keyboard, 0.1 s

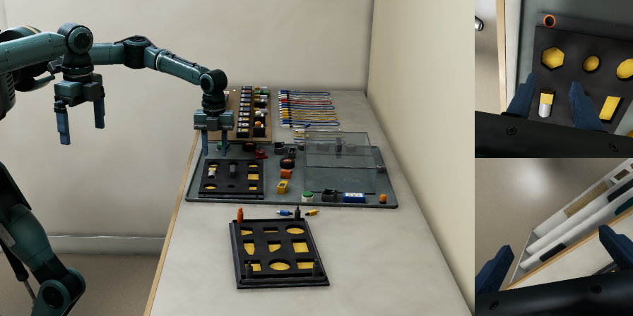R -344 503 1432, 0 100 0, 45 0 89, 110. L -64 706 1831, 1 100 -1, 99 -1 -11, 42. Base. Camera 772, 0 37 93, 100 0 0

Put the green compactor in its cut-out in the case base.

L> d3 r1 w23 e2
